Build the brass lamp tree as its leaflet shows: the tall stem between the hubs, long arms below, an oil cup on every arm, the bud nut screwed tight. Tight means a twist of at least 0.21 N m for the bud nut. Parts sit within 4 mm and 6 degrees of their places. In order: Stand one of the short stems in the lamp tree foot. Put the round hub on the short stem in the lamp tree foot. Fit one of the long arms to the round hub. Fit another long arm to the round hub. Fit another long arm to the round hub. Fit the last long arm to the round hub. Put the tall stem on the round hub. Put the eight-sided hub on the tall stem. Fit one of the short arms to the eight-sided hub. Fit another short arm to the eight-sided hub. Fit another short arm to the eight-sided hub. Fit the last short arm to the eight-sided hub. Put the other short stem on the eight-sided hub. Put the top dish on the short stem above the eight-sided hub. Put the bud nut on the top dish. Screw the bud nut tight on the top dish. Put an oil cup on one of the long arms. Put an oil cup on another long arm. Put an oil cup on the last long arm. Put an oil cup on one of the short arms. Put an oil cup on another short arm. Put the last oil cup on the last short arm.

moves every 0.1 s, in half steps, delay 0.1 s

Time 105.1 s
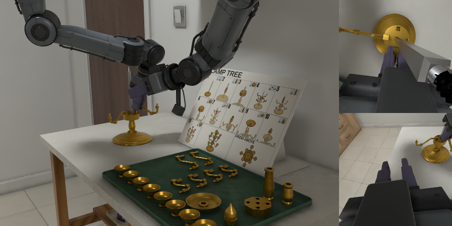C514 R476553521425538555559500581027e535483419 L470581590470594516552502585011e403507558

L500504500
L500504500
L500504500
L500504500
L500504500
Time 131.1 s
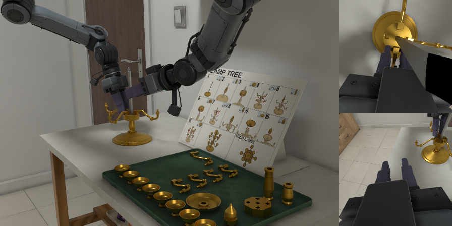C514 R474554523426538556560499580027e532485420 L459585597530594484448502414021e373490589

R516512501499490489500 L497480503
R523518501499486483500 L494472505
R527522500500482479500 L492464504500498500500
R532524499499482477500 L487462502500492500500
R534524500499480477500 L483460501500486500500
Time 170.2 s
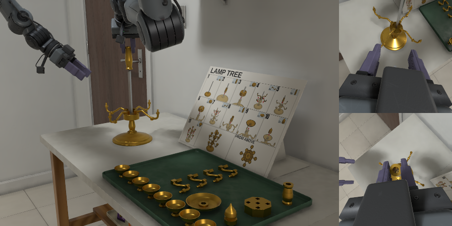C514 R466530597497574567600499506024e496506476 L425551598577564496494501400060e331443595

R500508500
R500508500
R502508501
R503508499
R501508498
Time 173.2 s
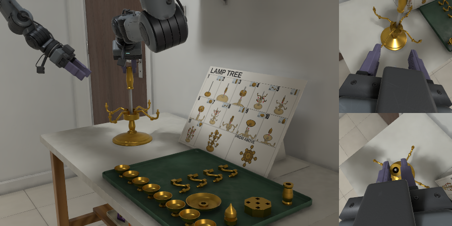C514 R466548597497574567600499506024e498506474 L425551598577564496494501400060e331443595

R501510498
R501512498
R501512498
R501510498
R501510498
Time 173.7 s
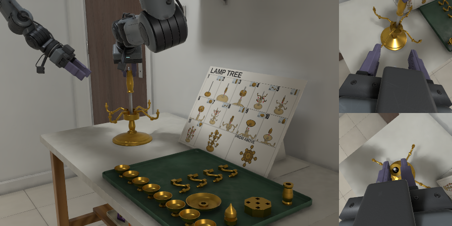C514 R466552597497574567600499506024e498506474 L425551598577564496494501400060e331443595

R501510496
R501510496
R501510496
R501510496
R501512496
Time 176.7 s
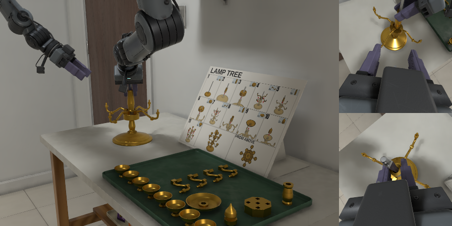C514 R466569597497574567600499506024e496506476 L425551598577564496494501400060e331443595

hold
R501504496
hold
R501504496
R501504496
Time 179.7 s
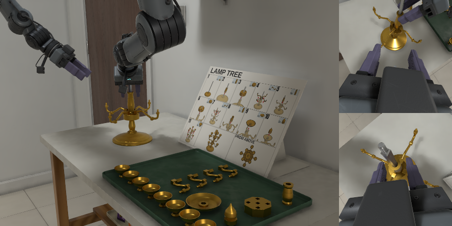C514 R466569593497574567600499506043e497507473 L426551598577564496494501400060e331443595

R510478453
R515480450500500500505
R525488445
R535496440500500500512
R544504434
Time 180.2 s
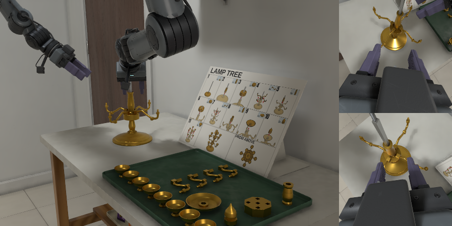C514 R471564578497574567600499506055e503508459 L425551598577564496494501400060e331443595

R549508429500500500506
R554510429e542480431
R554510427500500500506
R555508429
R554510429500500500505
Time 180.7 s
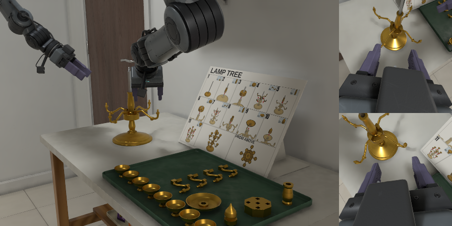C514 R485566558497574567600499505067e513503440 L426551598577564496494501400060e331443595

R551510430
R551510430500502500500
R550510428500504500500
R550512426500504500500
R550512426499506502500e529454448
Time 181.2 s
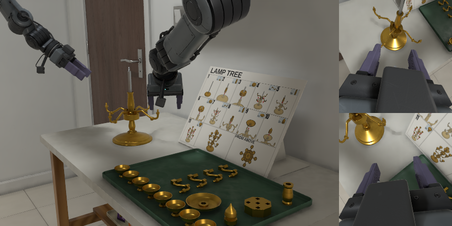C514 R501569536498574567600499503072e523491418 L425551598577564496494501400060e331443595

R550514426500508500505
R550512426500508500500
R548512425500506500500
R550512426500506500500
R548514425500508500505
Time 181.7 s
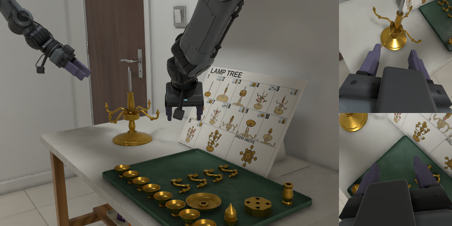C514 R515572515502575566600500497078e529478406 L426551598577564496494501400060e331443595

R548514425500508500497
R548512425500508500500
R550512426498508499500
R548514425498508499500
R547512424500506500500
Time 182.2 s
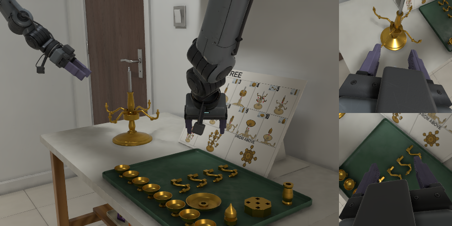C514 R527576496507575566599499490075e531468399 L426551598577564496494501400060e331443595

R549512423500506500500
R550512426500508500500
R548512427500508500500
R546516426500506500500
R545522428500506500500
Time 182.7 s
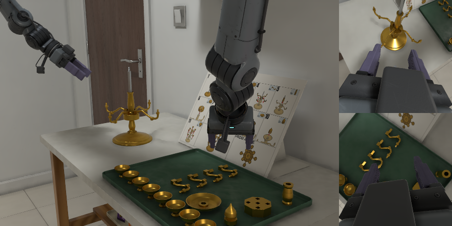C514 R540579474511575565599500483075e533459395 L425551598577564496494501400060e331443595

R541534435500506500500e497508501
R536548446
R530556459
R521560465
R514554475
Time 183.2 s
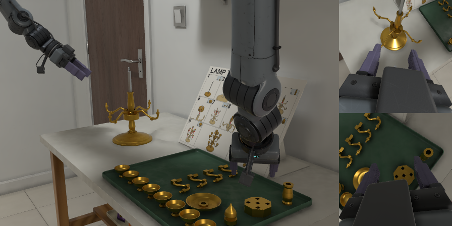C514 R551593458513575565598500480075e530466396 L426551598577564496494501400060e331443595

R509546486
R506538494
R501534498
R498532499
R500528500
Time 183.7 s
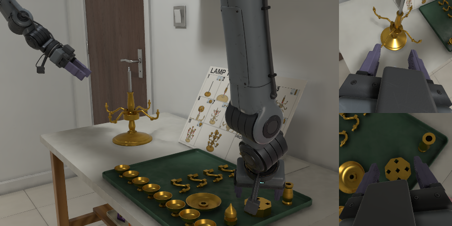C514 R552603456513575565598500480075e526474399 L426551598577564496494501400060e331443595

R501524498
R500518500
R500510500
R500504500
hold
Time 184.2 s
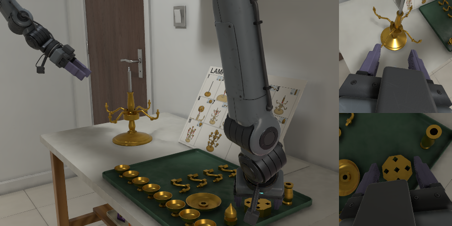C514 R552608456513575565598500480075e523480402 L426551598577564496494501400060e331443595

hold
R500500500500502500460
R500500500500502500460
R500500500500500500460
hold
R500500500500500500460
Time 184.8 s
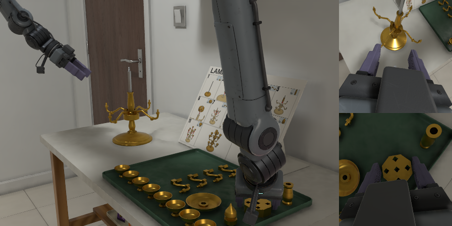C514 R552608456514575565598500480061e523480402 L425551598577564496494501400060e331443595

R500500500500500500490
R500500500500500500490
R500500500500500500490
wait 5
R500496500
R500486500
R502472501
R503458499
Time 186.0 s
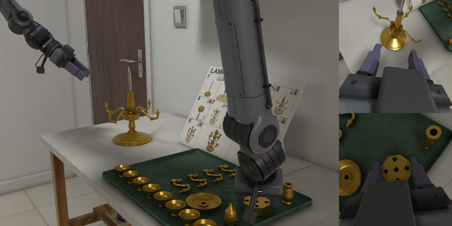C514 R552606456514575564598500480060e524479401 L425551598577564496494501400060e331443595

R500448500
R499444502
R501444504
R496450513
R490456526
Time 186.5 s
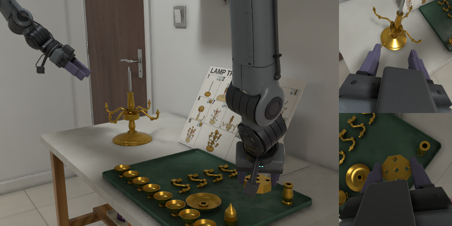C514 R552592456514575564598500480060e529466395 L425551598577564496494501400060e331443595

R481466542
R475474555
R472478564
R470478568
R468480570e505510512
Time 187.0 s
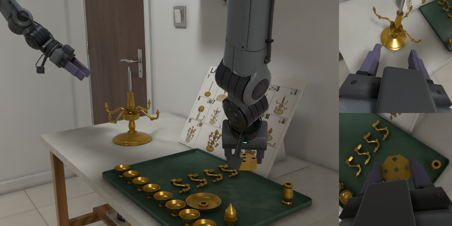C514 R546584471514575564598500480060e532461395 L425551598577564496494501400060e331443595

R466480569
R466480569
R466480569
R468478570
R467478572
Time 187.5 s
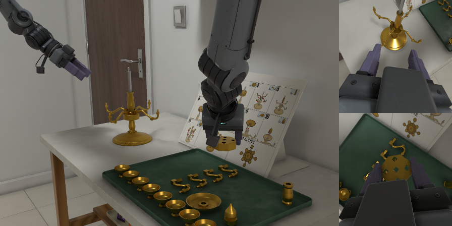C514 R536579490514575564598500480060e532466398 L425551598577564496494501400060e331443595

R467478572
R466478569
R468478570
R468480570
R468480570
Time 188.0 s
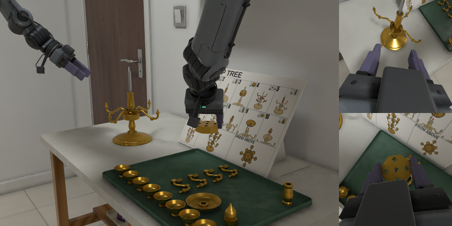C514 R526574512514575564598500480060e528477404 L425551598577564496494501400060e331443595

R466478569
R468478570e493536537
R468476570502498501500
R465472565502494501500
R460468561500490500500
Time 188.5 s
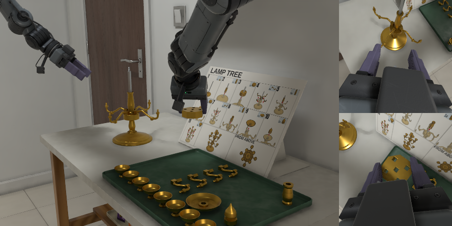C514 R518568529513575565598500481060e526486413 L426551598577564496494501400060e331443595

R461462559500488500500
R461458559500486500500
R459458556500486500500
R457458556502486501500
R457456556502486501500
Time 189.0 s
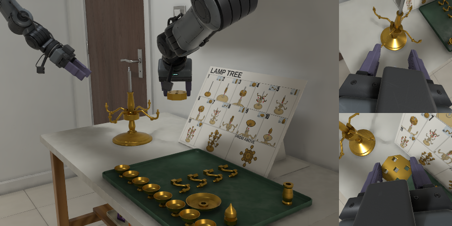C514 R507558546505575566600500493060e525492423 L426551598577564496494501400060e331443595

R460456555500486500500
R459456556500486500500
R457456558500484500500e499516563
R457458556500484500500
R459458556502486501500
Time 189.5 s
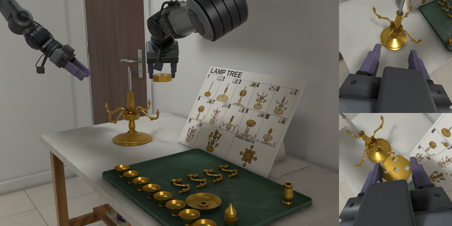C514 R495546562495575566600500508060e524497439 L425551598577564496494501400060e331443595

R459458556502486501500
R459460556500486500500
R457466556500488500500
R452474554500492500500
R447484555500494500500
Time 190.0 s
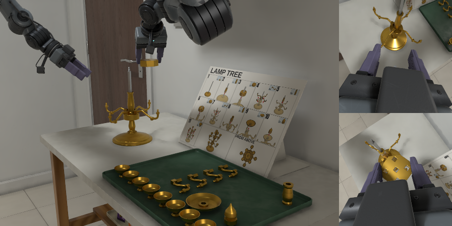C514 R482536580487575565598499520060e519501462 L426551598577564496494501400060e331443595

R445492556e475500566
R447496555
R450500552
R460506542
R472508529
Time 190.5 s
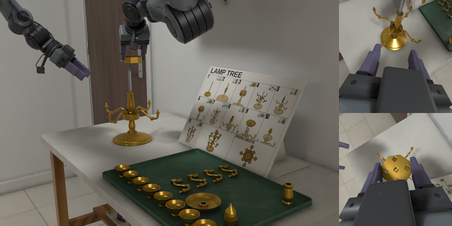C514 R468536593486575564598500522060e512501476 L425551598577564496494501400060e331443595

R485510514
R494510506
hold
R500500500
hold
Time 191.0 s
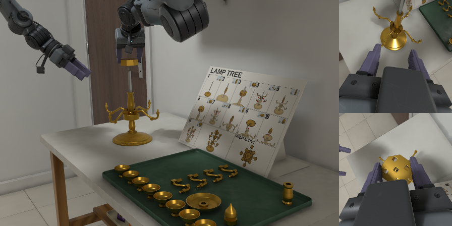C514 R465539597486575565598500522060e510500480 L426551598577564496494501400060e331443595

hold
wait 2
R499500502
R499504502
R499504502
R500504500
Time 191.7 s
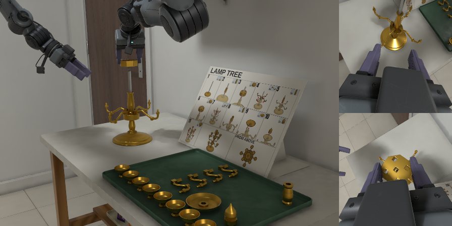C514 R465540597486575565598500522060e510500480 L425551598577564496494501400060e331443595

R500504500
R500504500
R500504500
R500504500
R500504500
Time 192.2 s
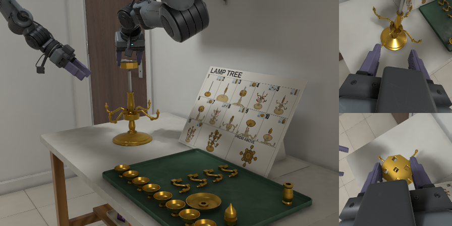C514 R465542597486575565598500522060e510501480 L426551598577564496494501400060e331443595

R500504500
R500504500
R503504499
R503504499
R500504500
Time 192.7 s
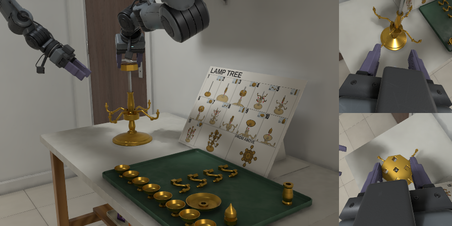C514 R465543597486575565598500522060e510501480 L425551598577564496494501400060e331443595

R497504501
R499504502
R500504500
R500506500
R500510500
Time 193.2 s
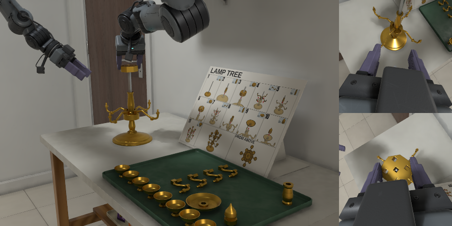C514 R465545597486575565598500522060e510501480 L426551598577564496494501400060e331443595

R500492500
hold
hold
hold
hold
